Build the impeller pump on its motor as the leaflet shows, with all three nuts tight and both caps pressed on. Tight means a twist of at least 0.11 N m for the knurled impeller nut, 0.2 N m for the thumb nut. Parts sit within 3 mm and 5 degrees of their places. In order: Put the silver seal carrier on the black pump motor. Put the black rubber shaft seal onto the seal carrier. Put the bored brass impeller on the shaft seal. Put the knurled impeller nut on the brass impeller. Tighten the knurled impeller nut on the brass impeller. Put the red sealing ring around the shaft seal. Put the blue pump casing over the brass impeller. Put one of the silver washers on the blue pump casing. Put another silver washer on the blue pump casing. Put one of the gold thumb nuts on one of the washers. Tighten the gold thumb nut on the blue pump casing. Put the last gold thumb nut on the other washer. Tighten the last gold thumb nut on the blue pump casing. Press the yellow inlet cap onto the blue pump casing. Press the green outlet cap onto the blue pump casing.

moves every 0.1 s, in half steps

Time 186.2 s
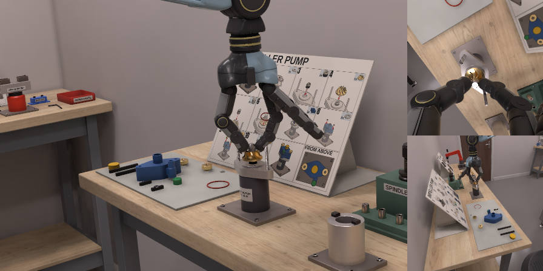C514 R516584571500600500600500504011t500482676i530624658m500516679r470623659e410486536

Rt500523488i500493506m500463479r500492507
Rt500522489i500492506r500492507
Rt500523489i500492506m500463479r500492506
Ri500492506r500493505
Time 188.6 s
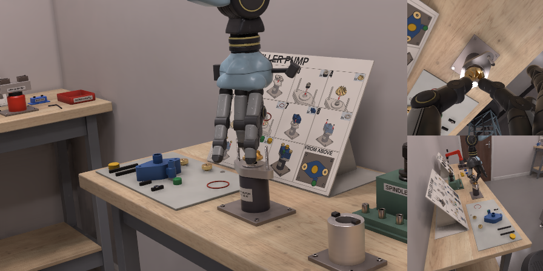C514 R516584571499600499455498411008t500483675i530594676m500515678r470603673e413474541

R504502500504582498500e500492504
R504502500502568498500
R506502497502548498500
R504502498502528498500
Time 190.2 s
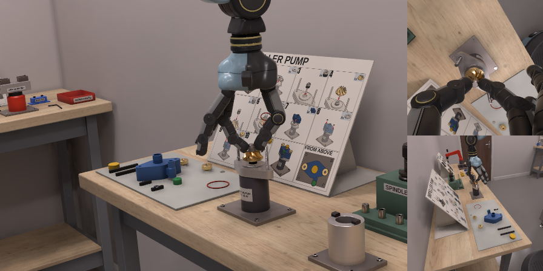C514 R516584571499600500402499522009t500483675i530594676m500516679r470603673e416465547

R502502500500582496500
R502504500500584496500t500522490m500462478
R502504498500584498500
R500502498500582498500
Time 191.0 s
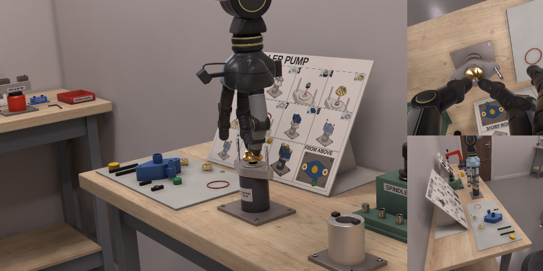C514 R517584571499600501483499599009t500483675i530594676m500516679r470603673e419457554

R496502498498584498500
R496502500498584500500
R494502501498582500500
R496502500498582500500
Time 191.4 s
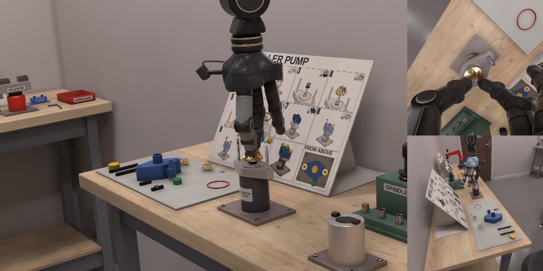C514 R517584571500600501542499591009t500483675i530594676m500516679r470603673e420452559

R494502503496570502500e511480525
R494502503496552502500
R496502502498530500500
hold
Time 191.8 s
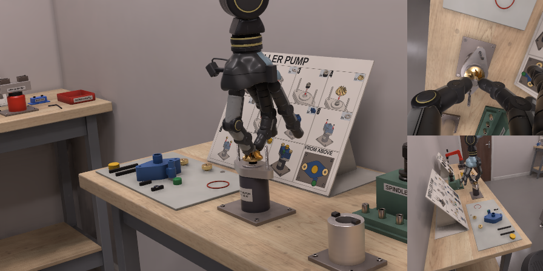C514 R517584570501600501573499568009t500483675i530594676m500516679r470603673e421449562

Rm500462477
hold
Rt500520490m500463478r500506496
Rt500510496m500481492r500502499
Rt500499500m500500501r500500501
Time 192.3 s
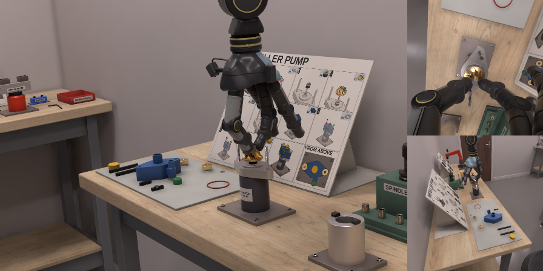C514 R517584570501600501574499567009t500483675i530594676m500516679r470604673e421449562

Rm500501500
R497502506498500502500t500499500
Rm500501500
Rt500499500i500504498m500502500r500503498
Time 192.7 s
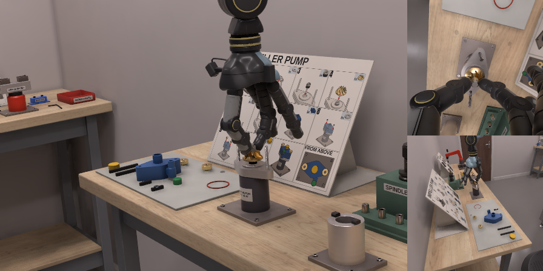C514 R517584571500600500574500567012t500481676i530594676m500517679r470603673e422449563

Rt500496500m500506500
Rt500496500m500507500
Rm500505500r500501500
Rt500499500i500511495m500501500r500508494
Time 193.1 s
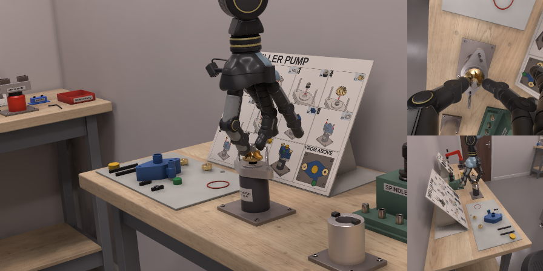C514 R517584571500600500574500567022t500478676i530598674m500523679r470606671e422449563

Ri500518490m500498500r500511492
Ri500516490r500512491
Ri500515489r500510493
Ri500510492r500505496
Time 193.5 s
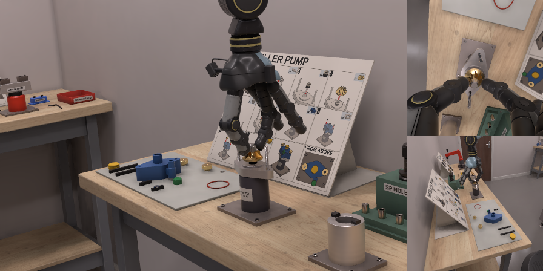C514 R517584571500600500574500567020t500477676i530617663m500521679r470616664e422449563

Ri500507494r500505495
R500500500500492500500i500504497r500507494
R500498500500478500500r500507494
R500498500500458500500
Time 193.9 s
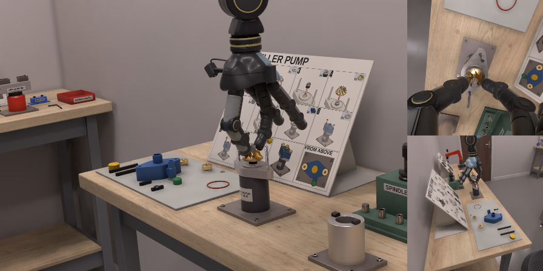C514 R517584571500600500569500573020t500477676i530625657m500521679r470624658e422449562

R500496500500442500500
R500496500500428500500
R500496498500416500500
R500498500500410500500
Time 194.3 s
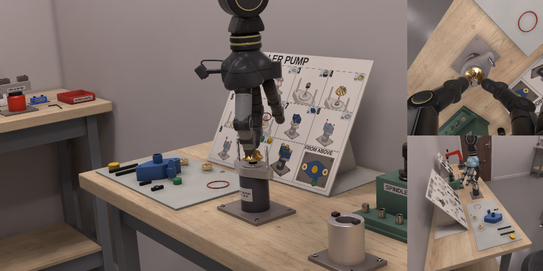C514 R517583571500600500524500597020t500477676i530625657m500521679r470625657e420453558

R500500500500410500500
R500500500500410500500
R498500500500410500500
R498500500500410500500
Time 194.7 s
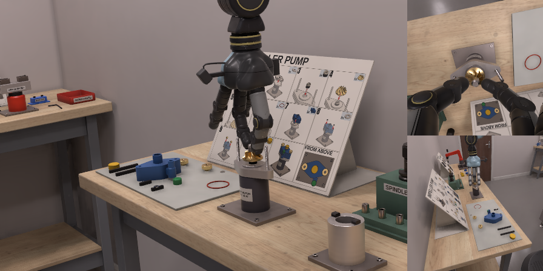C514 R516583571500600500459500591020t500477676i530625657m500521679r470625657e417458552

R500500502500410500500
R500500500500412500500
R500498500500414500500
R500500500500414500500e490530479
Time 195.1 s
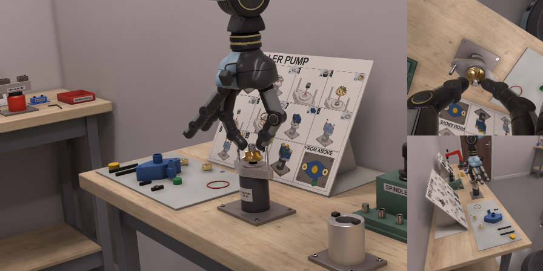C514 R516583571500600500412500547020t500477676i530625657m500521679r470625657e415463548

R500502500500414498500
R500502500500414500500
R500500502500414500500
R502500502500414500500
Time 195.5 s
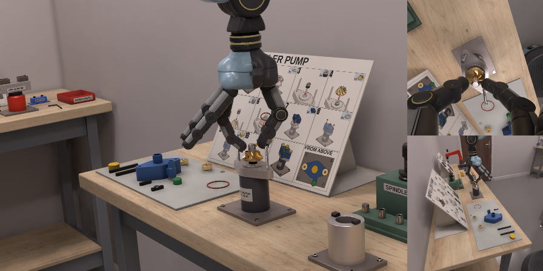C514 R517583571500600500401500486020t500477676i530625657m500521679r470625657e414468544

R500500500500414500500
R500500500500414500500
R500500502500412500500
R498500502500414500500
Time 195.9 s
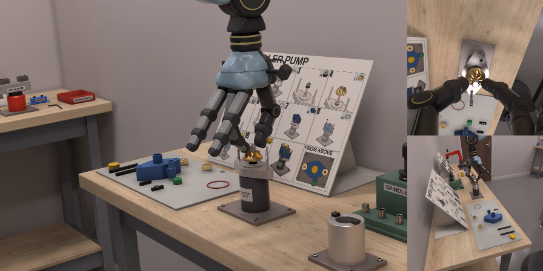C514 R517583571500600500430500429020t500477676i530625657m500521679r470625657e413473541

R500500500500416500500
R500500498500418500500
R500500500500418500500
R500500500500416500500
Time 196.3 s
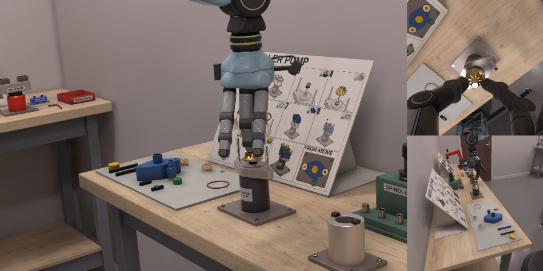C514 R517583571500600500483500401020t500477676i530625657m500521679r470625657e412477539

R498500500500416500500e493524487
R498498500500418500500
R498500500502418500500
R500500500500418500500
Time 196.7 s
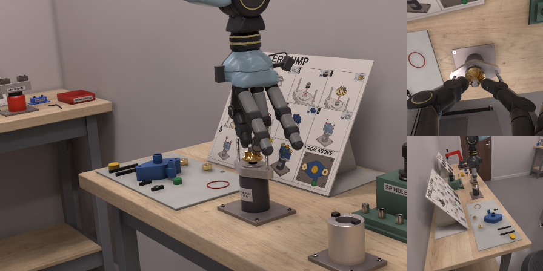C514 R516583571500600500544500410020t500477676i530625657m500521679r470625657e411481537

R500500500500418500500
R500498502500416500500
R500498500500416500500
R500500500500422500500
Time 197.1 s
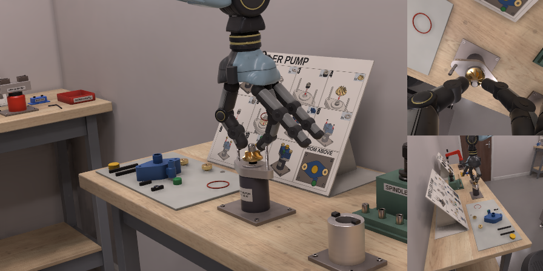C514 R516583571500600500588500452020t500477676i530625657m500521679r470625657e410484536

R500502500500432500500e498518496
R500502500500444500500
R498502502500456500500
R500502500500468500500
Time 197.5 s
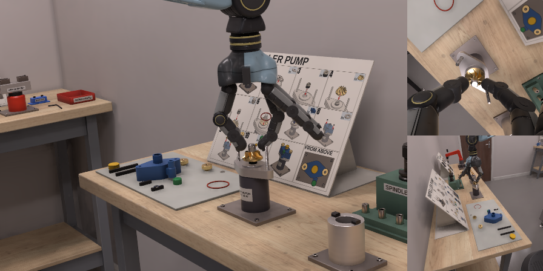C514 R516583571500600500600500493020t500477676i530625657m500521679r470625657e410487535

R500504500500478500500
R500502500500486500500
R500500500
R500498500
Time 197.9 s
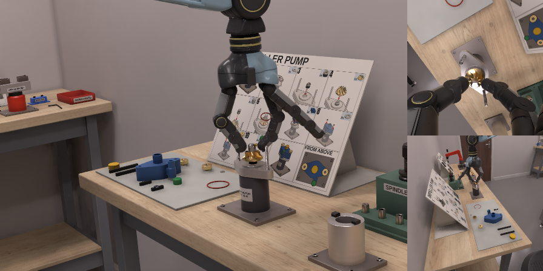C514 R516584571500600500600500505020t500477676i530625657m500521679r470625657e410487535

hold
hold
Rt500504500m500495500
Rt500505500m500494500
Rt500505500m500494499
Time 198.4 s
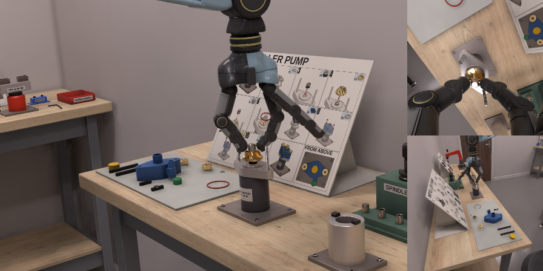C514 R517584571500600500600500504014t500480676i530625657m500517679r470625657e410487535

Rt500505500m500494499
Rt500504498m500492497r500499501
Rt500513494i500497503m500478490r500495504
Rt500521490i500493506m500466482r500493506
Rt500523489i500491508m500462479r500493506
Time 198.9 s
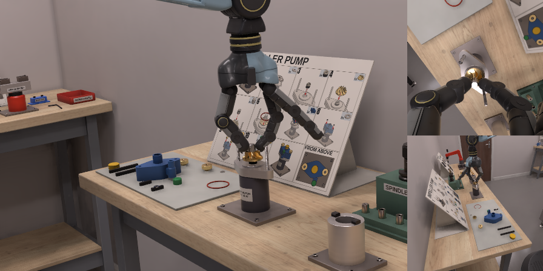C514 R517584571500600500600500504010t500482676i530622660m500516679r470621660e410487535

Rt500523489i500492506r500492506
Ri500492506m500462478r500492506
Ri500494505r500492506
Rr500492505
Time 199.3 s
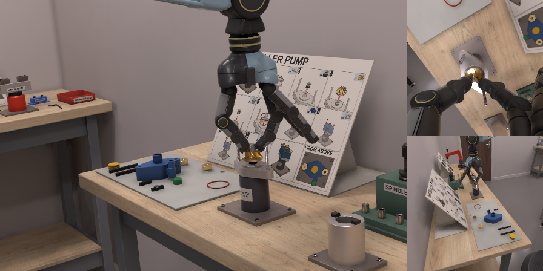C514 R517584571501600500600499504010t500482675i530609670m500516679r470612668e409487535

Ri500499500r500492505
R500500500498510502500i500498501
R498500500498528502500i500495503r500494503
R498500500500550502500i500494503
